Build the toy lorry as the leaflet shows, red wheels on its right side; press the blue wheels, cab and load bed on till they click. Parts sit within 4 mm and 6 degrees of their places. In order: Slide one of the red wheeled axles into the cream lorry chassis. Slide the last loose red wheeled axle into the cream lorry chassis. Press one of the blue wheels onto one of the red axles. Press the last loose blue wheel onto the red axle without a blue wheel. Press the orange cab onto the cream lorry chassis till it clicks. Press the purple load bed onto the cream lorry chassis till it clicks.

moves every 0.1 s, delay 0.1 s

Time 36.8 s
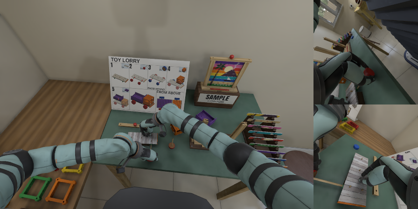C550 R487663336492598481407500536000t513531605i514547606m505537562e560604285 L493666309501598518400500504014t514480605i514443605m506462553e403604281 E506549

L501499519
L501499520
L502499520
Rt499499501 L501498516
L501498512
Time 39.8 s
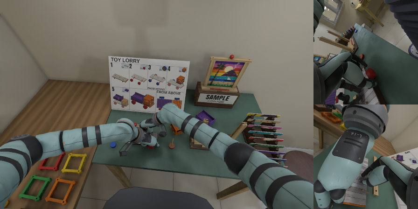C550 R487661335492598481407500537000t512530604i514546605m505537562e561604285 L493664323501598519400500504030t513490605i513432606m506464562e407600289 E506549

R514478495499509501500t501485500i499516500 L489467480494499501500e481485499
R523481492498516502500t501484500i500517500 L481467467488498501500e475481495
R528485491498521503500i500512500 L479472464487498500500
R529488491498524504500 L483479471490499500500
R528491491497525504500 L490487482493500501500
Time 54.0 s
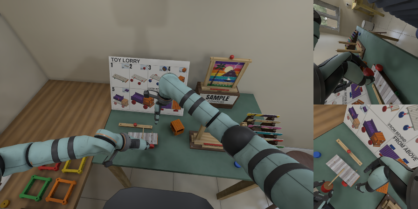C550 R498640343484580442491557582024t513513605i512562605m505536562e558594294 L482651316504589545400501507014t513479604i513442605m506463554e392596278 E506549

R485511493516479503500t500504500i500495500 L472526471480498502500t501488497i502511497
R485511492517479503500t500504500i500494500 L478528479484498501500t501487497i502512497
R485511492517479504500t500505500i500494500 L485525487489499501500i502513497
R485512492516478503500t500505500i500494500 L492516494494499501500t501489497i501511497m500500499
R485512492516478503500t500505500i501494500 L498507499t501493499i501507499
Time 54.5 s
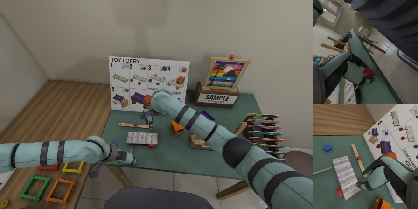C550 R490647340498595467453528584013t513519605i513554606m505536562e559601288 L469665304501598517400500503014t513479604i513442605m506462553e385588277 E506549

R483513492517479504500t500505500i501494500 L500502500t500494499i500505499m500501500
R482515491517479503500t500505500 Lm500500501
R483516491514482502500t500505500 Lm500500502
R486517493510487502500t500505500 Li501506499
R492514496506492502500t500505500
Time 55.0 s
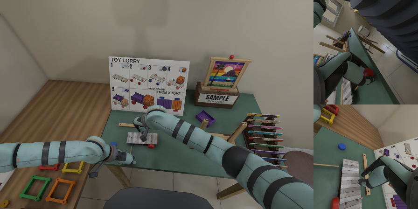C550 R480656337501600496424504565003t513526605i514547606m505536562e559606284 L469667304500599516400500503015t513479605i512442605m506462554e386588278 E506549

R497511497t500503499i500497499 L501499500
R500507498501499501500t500503500i500501500
R501504499i500501500
hold
hold
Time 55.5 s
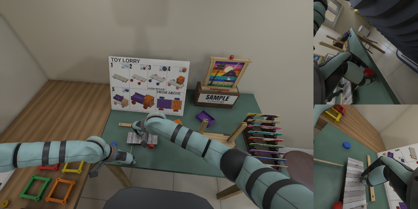C550 R478662336500600500420500560000t513531605i514547605m505536562e558607282 L469667304500599516400500503015t512479605i513441605m506462555e386588278 E506549

hold
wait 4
R500499499 L502498500499500500500
R500500499 L502498502
R501502499 L502498503
R501502499 L502498503
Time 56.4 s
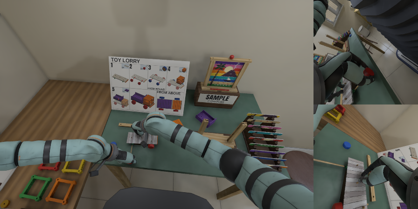C550 R478662336500600500420500561000t513532605i514547605m505536562e557607282 L469667305500599515400500503015t512479605i513441605m506462555e386588279 E506549

R501501499 L501498503
R501501499 L501498503
hold
L500499501
L500499500
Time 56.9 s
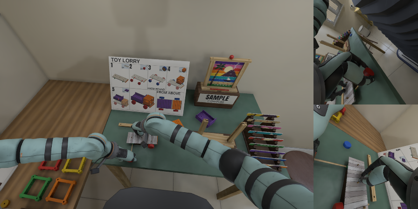C550 R478663337500600500420500560000t513532605i514547605m505536562e557607282 L469666307501599515400500503015t512479605i513441605m506462555e387588280 E506549

hold
hold
Rt500500499 L501499501
L501499504
L501499508501500500500
Ri499501500 L501499512e504501505
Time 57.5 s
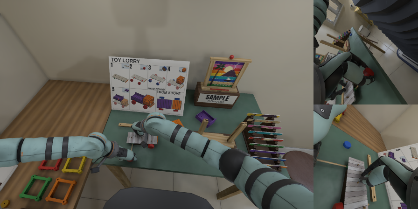C550 R478663337500600500420500560000t513532604i514547605m505536562e557607282 L469667308501599515400500503015t512479605i513441605m506462555e387587281 E506549

L501499516501500500500
Rt500500501 L502499519t502494499
L502499521
Ri499500500 L502499520
Rt501505498i501494498m500500499 L501499516
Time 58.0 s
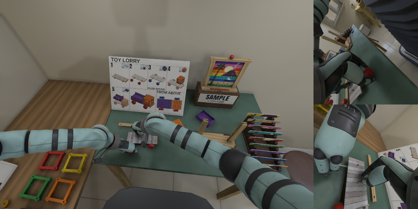C550 R478663337500600500420500560000t513532604i514547605m505536562e557607282 L470667318501599516400500503015t513480605i513441605m506462555e390586286 E506549

Rt501508497i502491497m500500497 L500498512t500494499
Rt500506498i501494498 L501498508
Rt499497501i499504501m500500502 L501499503
Rt499496501
Rt499496501
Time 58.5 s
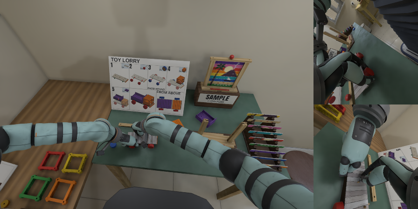C550 R478663336500600500420500560000t513534604i514544604m505536560e557607282 L470667324501599516400500503015t513480605i513442605m506462555e393585289 E506549

Rt499496501
Rt500496501i500502501
Ri500502501
Rt500496501
Ri499503501
hold
Lt500495499i500504499
Ri499503501 Lt500498500i500501500
Lt500501500i500499500
Ri499504501 Lt500502500i500499500
Rt499497501 Lt500502500i500498500
Lt500502500i500498500
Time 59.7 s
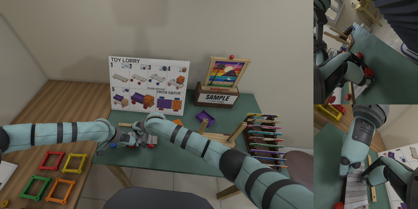C550 R478663336500600500420500560000t513531604i514546605m505536563e557607282 L470667324501599517400500503018t513481605i513440605m506462555e393585289 E506549

Rt500497501 Lt500506500i500495500m500500501
Ri499504501 Lt500508500i500493500m500501504
R502501499t500497501 Li500494500m500500505
Lm500500505
Lm500500504
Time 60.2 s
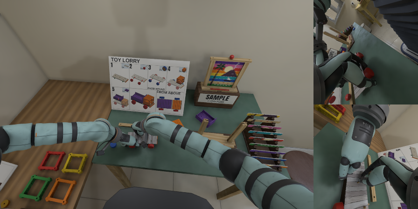C550 R478663336500600500420500560000t513531605i513547606m505537563e557607282 L470667324501599517400500503029t513489605i513433605m506463559e393585289 E506549

hold
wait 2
R502500499 L501497500
R502494499 L501492500
R502487499 L501485499
R501482499t500501500i500499500 L501479498
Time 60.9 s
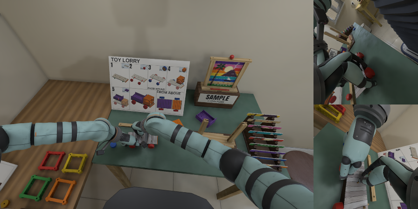C550 R478662336500600500420500561001t513530605i513549606m505537563e558607282 L470666324501599517400500503030t513490605i513432605m505463562e392584289 E506549

R500482499t500502499i500497499 L500478498
R501489499 L501486498
R501495499
R501498499t500501500
hold
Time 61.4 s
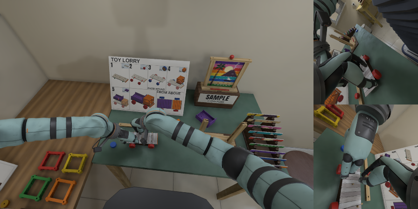C550 R478656336500600500420500561000t513531604i513547605m505537563e559606283 L470658324501599517400500503030t513490605i513432605m505463562e390580290 E506549

hold
Rt500496501i500506501m500500503
Rt499483502i500520502m499502516
Rt500469501i501530501m498519535
Rt500466498i503527499m498546537
Rt501474497i504524497m499545525
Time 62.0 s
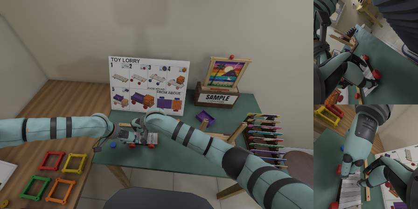C550 R478656336500600500420500561023t512517607i513565608m504539581e559606283 L470658324501599517400500503030t513490605i513432605m505463562e390580290 E506549

Rt500484497m500530507
Ri502508498m500515500
Rt500497499m500508499
hold
R504499498t500508501i500492501m500494500 L500497497500499500500
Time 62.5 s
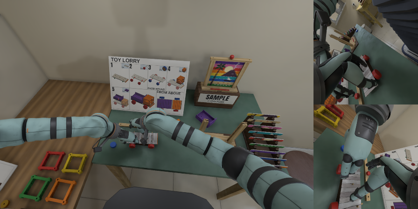C550 R478656336500600500420500561081t513490603i518589604m503587605e559606283 L470658324501599517400500503030t513490605i513432605m505463562e390580290 E506549

R512499496t500514501i500486501m500488500 L497493493499496500500
R524499492500501500500t500515501i500486501m500488500 L495489488497491500500
R540500487500502500500t500512500i500488500m500488500 L493486482494485499500
R553500483500503500500t500503500i500498500m500499500 L491483478493481499500
R559500481499503500500t500508500i500495500m500497500 L491482476493480499500
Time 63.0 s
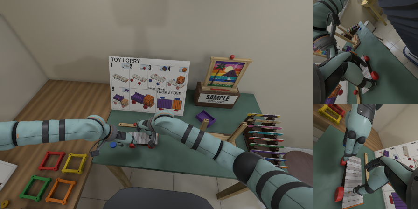C550 R489656333500600501421500562056t513505605i518573605m503575605e570609279 L468654319500599512401501489030t513490605i513432605m505463562e386579285 E506549

R561501481499503500500t500503500i500497500m500496500 L491483477493481498500
R561502482500504500500t500503500i500498500m500498500 L492486482494485499500
R561502482500504500500i500499500m500499500 L494490488496491500500
R561502482499504500500t500501500i500499500m500499500 L497495494498496500500
R561501482499504499500t500506500i500495500m500497500
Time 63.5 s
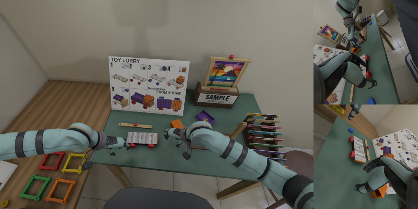C550 R522657324500600501426499567048t513510605i517569605m503572605e598609264 L462647309500600500408500460030t513490605i513432605m505463562e378577275 E506549

R561501482499504499500t500499500i501500500m500499500 L501499499
R561501482499504500500t500498500i500501500m500498500
R561501482500505500500t500497500m500499500
R561501482500505500500
R560502482500504500500
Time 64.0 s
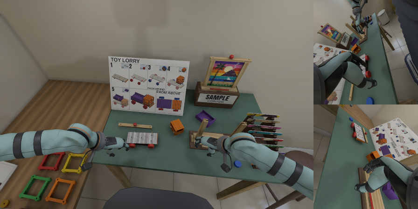C550 R555658314500600500432500573046t513510605i518568605m503569605e620596245 L462647308500600499409499459030t513490605i513432605m505463562e377577274 E506549

R558501482500503500500
R556501483499502500500
R549501485499502499500
R535500490500502499500
R520499493
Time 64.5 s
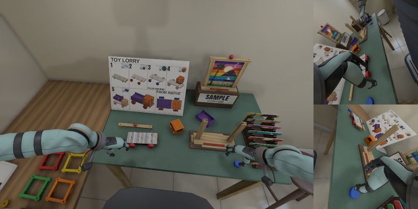C550 R584659306500600500436500576046t513510605i517568605m503569605e632576235 L462647308500600499409499459030t513490605i513432605m505463562e377577275 E506549

R509498496
hold
hold
R499499500
hold
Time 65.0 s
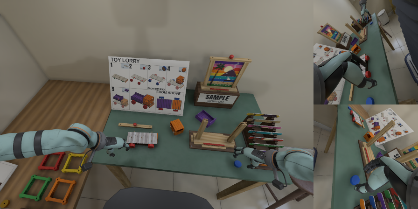C550 R592659303500600500437500577046t513510605i517568605m503569605e633572234 L462647308500600499409499459030t513490605i513432605m505463562e377577275 E506549

hold
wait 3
R498498499 L499499499
hold
R499499499
hold
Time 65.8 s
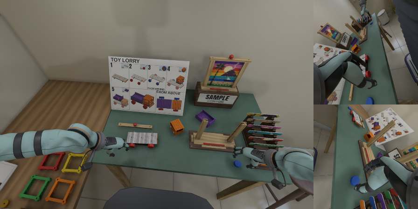C550 R591659303500600500437500577046t513510605i517568605m503569605e633573234 L462647308500600499409499459030t513490605i513432605m505463562e377577274 E506549

hold
R500505498
R499511498
R499515499
R500516499
R500513499
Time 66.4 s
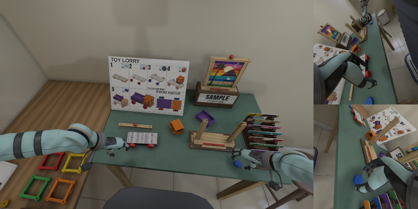C550 R591664303500600500436500577046t513510605i517568605m503569605e632576234 L462647308500600499409499459030t513490605i513432605m505463562e377577274 E506549

R500508499
hold
R500499499
Rt500503500i500497500m500497500
Rt500505500i500495500m500495500
Rt500505500m500495500
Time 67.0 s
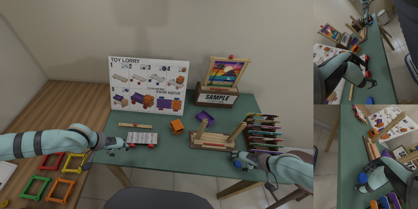C550 R591669303500600500437500577046t513510605i517568605m503569605e631579235 L462647308500600499409499459030t513490605i513432605m505463562e377577274 E506549

Rt500505500i500495500m500495500
Rt500504500i500495500m500495500
Rt500504500i500494500m500495500
Rt500504500i500494500m500495500
Rt500504500i500494500m500495500
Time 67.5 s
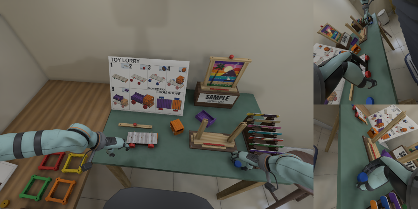C550 R591669303500600500437500577030t513517605i517560606m503560605e631579235 L462647308500600499409499459030t513490605i513432605m505463562e377577274 E506549

Rt500505500i500494500m500495500
Rt500503499i500498499m500499499
Rt500508498i500496498m500498499
Rt501514496i500493497m500497498
Rt501515497i500491498m500496499
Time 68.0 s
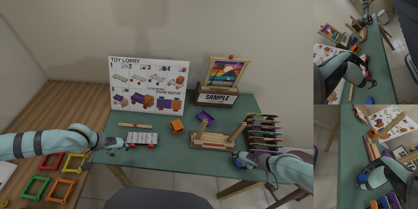C550 R591669303500600500437500577025t513519605i518556605m503557605e631579235 L462647308500600499409499459030t513490605i513432605m505463562e377577274 E506549

Rt501514497m500495499
Rt501511498i499493499
Rt500508498i499494498m501496498
hold
Rt500509498 L500498500501500500500
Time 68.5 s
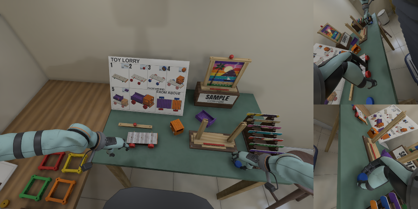C550 R591669303500600500437500577023t513520604i518555606m503557605e631579235 L462647308500600499409499459030t513490605i513432605m505463562e377577274 E506549

R500494500m500497499 L506497501502501501500
R500487500500501500500 L515495503504502502500
R500474499499502500500 L529491508508504505500
R499461499498502500500 L542489511512506507500
R498451501497504499500t501511497m500496499 L548488512516508510500
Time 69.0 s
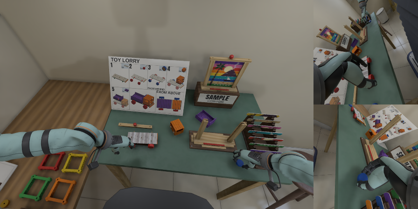C550 R591663303500600499438501578023t513520604i518555605m503557605e632575234 L469645311496600506407498462030t513490605i513432605m505463562e382582279 E506549

R497444502495506499500t501513497i500493498 L551487512519509512500
R497440502494507499500t501514497i500492498m500495499 L551486513520509512500
R497438501494507499500 L551486513521510512500
R497439501494507499500 L550487512520510512500
R496439501494507499500 L550488512520509512500
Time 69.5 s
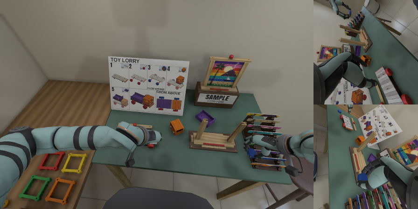C550 R590633304502600491447509584023t513521604i518555605m503557605e636553233 L496638320479589542404488476030t513490605i513432605m505463562e410596295 E506549

R494441502493507499500 L548489512518509510500
R491446504493508500500 L543490511514508508500
R481459510493509499500 L531492508509505506500
R470474516492509499500 L519494505505503503500
R461487522492509498500 L508497503503502501500
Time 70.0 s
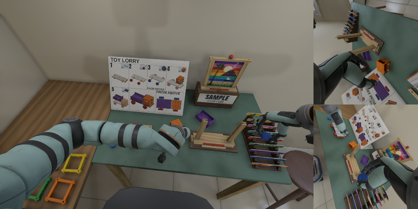C550 R585604306502598478461521590022t513521604i518554605m503557606e634540237 L520633327472568568404476485030t513490605i513432605m505463562e438597303 E506549

R455495526492510498500
R452498526491511498500 L498499499
R452499525491511497500
R453500524492510497500
R455503523493510498500
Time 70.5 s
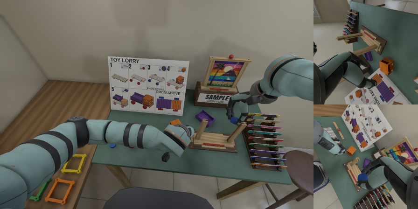C550 R564601318500593463477536590022t513521604i518554605m503557606e625555269 L523632328473566570404476486030t513490605i513432605m505463562e440597303 E506549

R458513522494510498500
R461525521494509499500
R463535520494508499500
R466542518495508499500e461530522
R466546518496508499500m501494498
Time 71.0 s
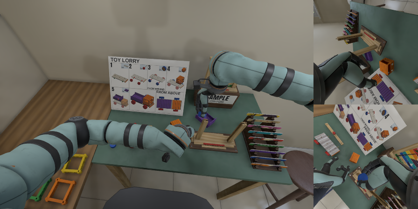C550 R539612332496586448496552586022t513521604i518554605m503557606e604561293 L523632327473566570404476486030t513490605i513432605m505463562e440597303 E506549

R467546517496508499500
R469544514496508499500
R472538511496507500500
R482525501498505500500
R492511491500503500500
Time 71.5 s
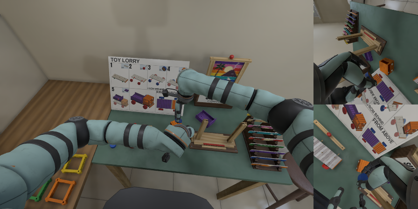C550 R521636341491580440510561579022t513521604i518554605m504557606e580575300 L523632327473566570404476486030t513490605i513432605m505463562e441597303 E506549

R500502488
R503498489
R503497494
hold
hold
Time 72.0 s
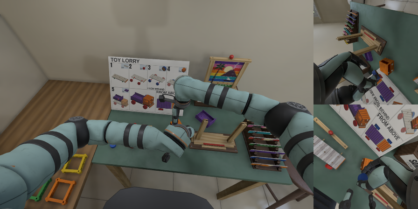C550 R520638337489580441512560579022t513521604i518554605m504557606e581577300 L523632327473566570404476486030t513490605i513432605m505463562e440597303 E506549

R499499499
hold
hold
hold
hold
L499503504500501502500t500498500i500501500
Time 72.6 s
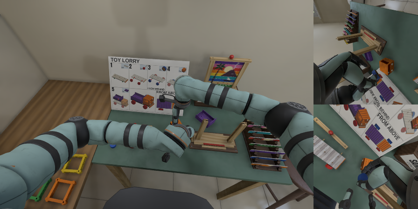C550 R520638337489580440512561579022t513521604i518554605m504557606e581577300 L523632327473566570404476486030t513490605i513432605m505463562e441597303 E506549

L498508509500502504500t500499500
L497511511500502503500
L496511511e497493505
L496508509500501501500e497494505
L497505506
